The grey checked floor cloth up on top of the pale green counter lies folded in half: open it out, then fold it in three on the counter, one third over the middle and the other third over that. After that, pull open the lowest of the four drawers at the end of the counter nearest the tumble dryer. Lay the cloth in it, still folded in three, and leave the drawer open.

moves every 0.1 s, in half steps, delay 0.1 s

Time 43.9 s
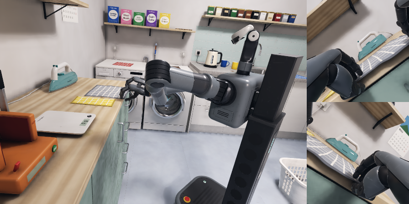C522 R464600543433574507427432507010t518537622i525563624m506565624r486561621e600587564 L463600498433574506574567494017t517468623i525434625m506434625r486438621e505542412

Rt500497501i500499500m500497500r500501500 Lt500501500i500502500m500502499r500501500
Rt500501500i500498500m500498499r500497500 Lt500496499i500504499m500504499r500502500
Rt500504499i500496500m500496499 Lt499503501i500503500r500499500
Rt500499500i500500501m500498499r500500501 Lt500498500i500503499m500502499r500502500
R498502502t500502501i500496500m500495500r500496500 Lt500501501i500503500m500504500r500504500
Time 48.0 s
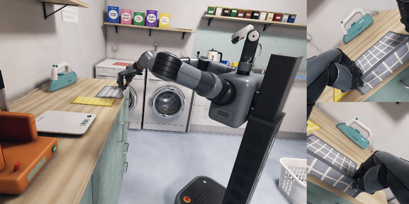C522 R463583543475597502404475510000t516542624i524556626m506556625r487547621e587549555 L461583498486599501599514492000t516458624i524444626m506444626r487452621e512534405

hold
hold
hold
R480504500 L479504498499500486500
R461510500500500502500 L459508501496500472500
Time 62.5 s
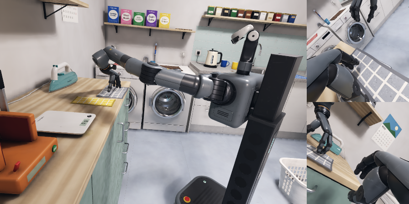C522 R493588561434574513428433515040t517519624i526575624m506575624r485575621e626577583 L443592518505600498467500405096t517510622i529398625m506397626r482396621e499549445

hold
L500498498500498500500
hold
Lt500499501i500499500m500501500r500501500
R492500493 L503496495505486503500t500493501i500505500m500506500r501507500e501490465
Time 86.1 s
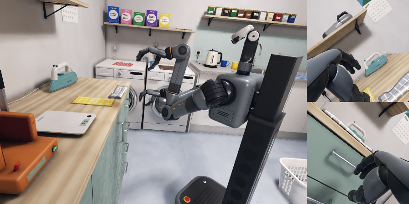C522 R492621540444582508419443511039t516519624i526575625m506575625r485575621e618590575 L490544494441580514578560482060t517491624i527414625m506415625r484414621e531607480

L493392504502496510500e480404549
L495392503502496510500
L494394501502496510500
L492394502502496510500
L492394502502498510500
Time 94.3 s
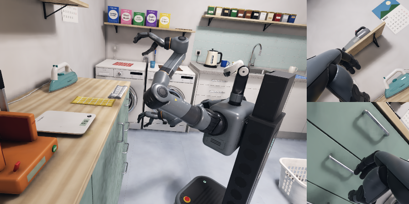C522 R492666541444582508419443511039t516519624i526575625m506575625r485575621e618632575 L482527498422561508561579493060t517491624i527414625m506415625r484414621e507569424

R500538500e500540500 L500538500e500540502
R500540500e500540500 L500538500e500540502
R500542500e500542500 L500542500e500542500
R500542500e500542500 L500542500e500542500
R500540500e500540500 L500540500e500540500
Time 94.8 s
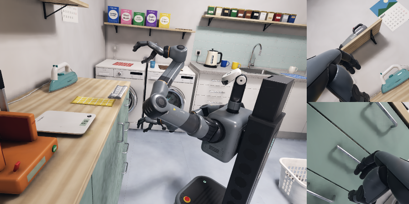C522 R492677541444582508419443511039t516519624i526575625m506575625r485575621e618644575 L482538498422562508561579493060t517491624i527414625m506415625r484414621e507580424

R500538500e500538500 L502538500e500538500
R500538500e500538500 L502538500e500538500
R500538500e500538500 L500538500e500538500
R500536500e500538502 L500538500e500538502
R500538500e500540502 L500540500e500540502
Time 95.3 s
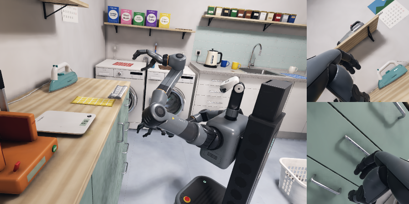C522 R491687541444582508419443511039t516519624i526575625m506575625r485575621e618654575 L482549498422562508561579493060t517491624i527414625m506415625r484414621e507591424

R500542500e500542500 L500542500e500542500
R500542500e500542500 L500542500e500542500
R502542500e500542500 L500540500e500542500
R502542500e502542500 L500542500e500542500
R500542500e500540500 L500542500e500540500
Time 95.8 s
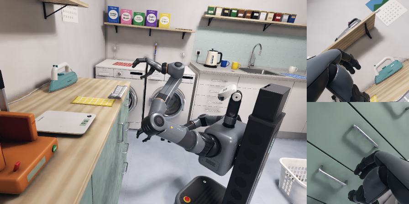C522 R492699541444582508419443511039t516519624i526575625m506575625r485575621e618666575 L482560498422562508561579493060t517491624i527414625m506415625r484414621e507602424

R500540500e500540500 L500540500e500540500
R500540500e500540500 L502540500e500540502
R500540500e500542500 L502540500e500540500
R500540500e500542500 L500540500e500540500
R500540500e500540500 L500540500e500540500
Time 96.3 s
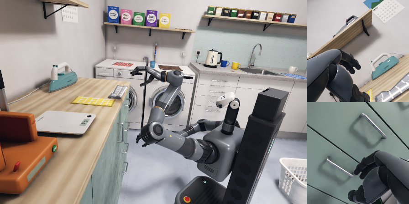C522 R492710541444582508419443511039t516519624i526575625m506575625r485575621e618677575 L482571498422562508561579493060t517491624i527414625m506415625r484414621e507613424

R500538500e500538500 L500538500e500540502
R500534500e500536502 L500536500e500538502
R500530500e498534502 L500530500e501536504
R500524500e498528502 L502522500e501530506
R500516500e500518502 L500516500e501520504
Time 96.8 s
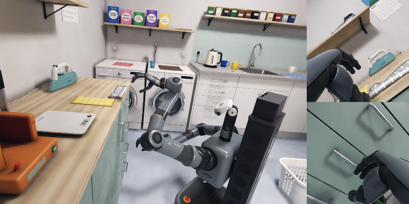C522 R492719541444582508419443511039t516519624i526575625m506575625r485575621e618687575 L482581498422562508561579493060t517491624i527414625m506415625r484414621e507624424

R500510500 L500510500
hold
hold
hold
R500502500 L500504500
R500512500e500514502 L500514500e500514500
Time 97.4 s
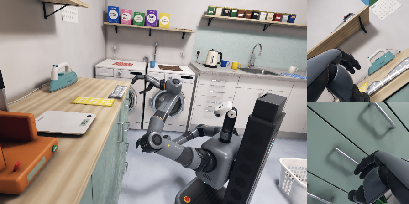C522 R491721541444582508419443511039t516519624i526575625m506575625r485575621e618690575 L482582498422562508561579493060t517491624i527414625m506415625r484414621e507627425

R500530500e500530502 L500528500e500530500
R500542500e500540500 L498540500e500540500
R500542500e500542500 L500542500e500542500
R500534500e500536502 L502536500e500538502
R500518500e500520502 L500520500e500522502
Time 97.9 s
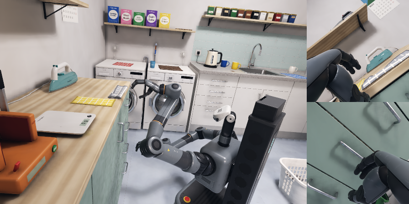C522 R491729541444582508419443511039t516519624i526575625m506575625r485575621e618698575 L482590498422562508561579493060t517491624i527414625m506415625r484414621e507634425

hold
hold
hold
hold
R480526492500498500500
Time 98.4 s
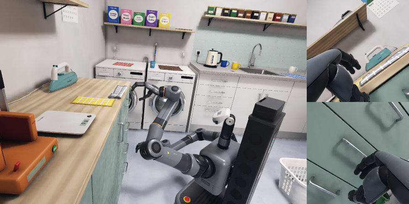C522 R491731541444582508419443511039t516519624i526575625m506575625r485575621e618700576 L482593498422562508561579493060t517491624i527414625m506415625r484414621e507637425

R460548486
R451558484500498500500
R452556486500496502500
R454556486
R456554487498498500500e467528452
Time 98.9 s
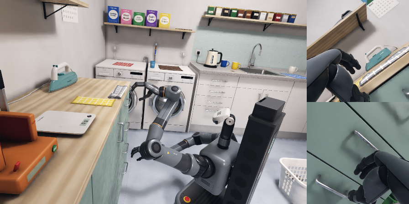C522 R482743538443582507418443509039t516519624i526575625m506575625r485575621e611708567 L482593498422562508561579493060t517491624i527414625m506415625r484414621e507637425

R463550490500498500500
R470546492500498502500
R478542495
R487538497
R491534498
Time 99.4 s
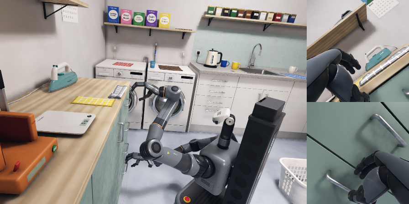C522 R472756535443582506419443508039t516519624i526575625m506575625r485575621e604715554 L482593498422562508561579493060t517491624i527414625m506415625r484414621e507637425

R494532499
R496532501
R496532501
R494530499
R494530499
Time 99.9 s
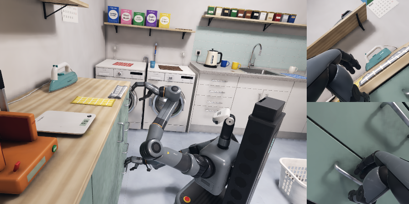C522 R470765535443582506419443508039t516519624i526575625m506575625r485575621e603721545 L482593498422562508561579493060t517491624i527414625m506415625r484414621e507637425

R498520498
hold
R500500502
hold
hold
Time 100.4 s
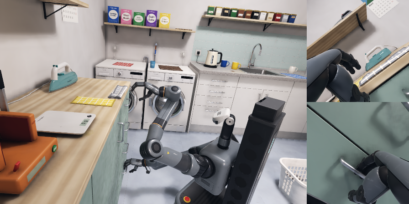C522 R470770535443582506419443508039t516519624i526575625m506575625r485576621e601722541 L482593498422562508561579493060t517491624i527414625m506415625r484414621e507637425

Rt500505500i500497500m500497500
Rt500507500i500495500m500495500
Ri500495500m500495500
Rt500505500i499495500m500494500
Rt500504500i499495500m500494500
Rt500504500i499495500m500494500
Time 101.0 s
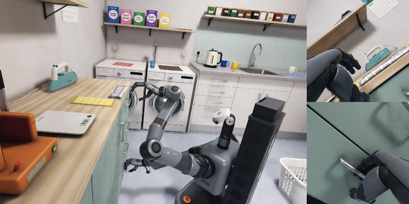C522 R470770535443582506419443508027t516526624i526569625m506569625r485576621e601722541 L482593498422562508561579493060t517491624i527414625m506415625r484414621e507637425

Rt500504500i500500499m500497500
Rt500504500i500501500m500500499
Rt500504500
Rt500504500
Rt500504500
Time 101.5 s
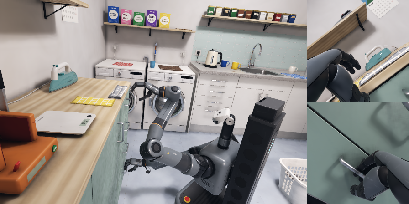C522 R470770535443582506418443508019t517532624i526569625m506566624r485575621e601722541 L482593498422562508561579493060t517491624i527414625m506415625r484414621e507637425

Rt500504500
Rt500504500
Rt500504500
Rt500504500
Rt500504500
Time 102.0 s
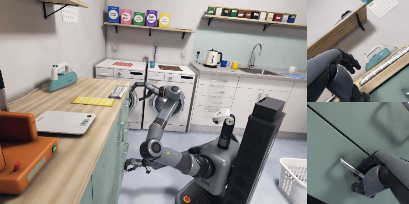C522 R470770535443582506418443508013t517538624i526569625m506566624r485575621e601722541 L482593498422562508561579493060t517491624i527414625m506415625r484414621e507637425

Rt500501499i500497499
Rt501509496i499492498m500497499r500498500
Rt502518492i499487496m500494498r500497499
Rt503524488i499484495m500492497r500496499
Rt503517491r500496499
Rt502508495i499491497m500497499
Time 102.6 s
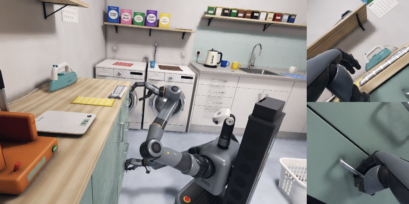C522 R470770535443582506419443508000t518553618i525562623m506562623r485573620e601722541 L482593498422562508561579493060t517491624i527414625m506415625r484414621e507637425

Rt502510495i499489497m500497499r500497500
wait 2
Ri499488496m500497499r500498500
Rt503511494m500496499r500498500
R504500499
R515498501r500497500
R529498502
R539498502i499488496
